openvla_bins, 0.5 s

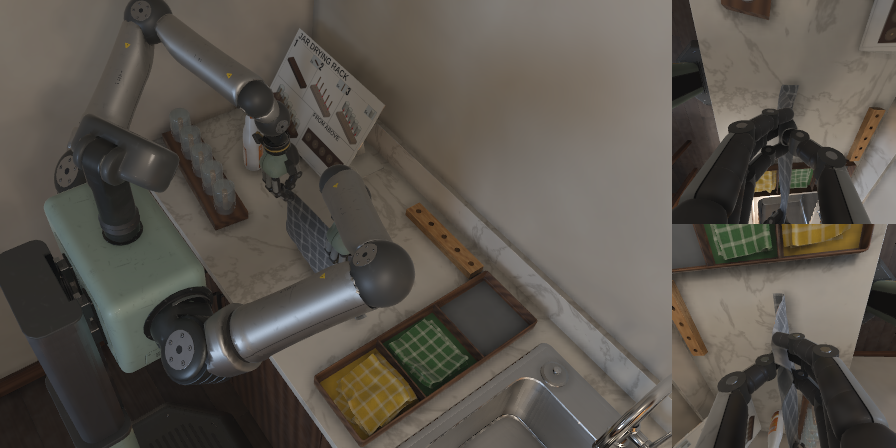R 26 76 1472, -2 53 85, -81 49 -32, 0, tips 0 -8 145, 23 -3 145, 0 10 148, -23 0 145. L -122 -82 1577, 6 61 79, 81 -49 32, 0, tips 0 5 146, 23 1 146, 0 -11 149, -23 1 146. Base. Camera 2320, 8 -64 -76

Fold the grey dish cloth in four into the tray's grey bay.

101 156 133 132 133 124 0 128 128 128 128 128 128 128 128 128 128 128 128 103 154 133 131 132 125 0 128 128 128 128 128 128 128 128 128 128 128 128 128 128 128
